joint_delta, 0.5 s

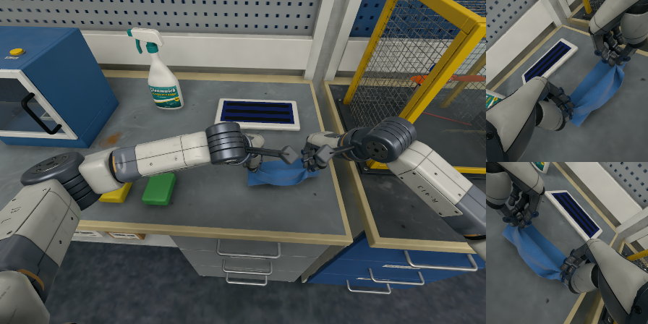R joints 39 50 -41 113 -127 70 -156, 464 -150 892, -2 8 -100, 92 38 1, 0, tips 16 43 122, 21 56 124, 4 58 124, -12 53 122, -28 56 109. L joints 64 28 -76 112 36 -81 69, 449 -6 893, -1 -9 -100, -98 20 -1, 0, tips 16 -45 121, 22 -58 125, 4 -56 124, -12 -53 121, -28 -55 109. Torso joints 552. Camera 115 5 1337, 62 4 -78, 6 -100 0

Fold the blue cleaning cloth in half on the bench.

R505465485422485448453500t501505498i500495498m500498499r500500500l500500500 L490489478437468557490500t500495498i499507498m500501499r500500500l500500500 T502
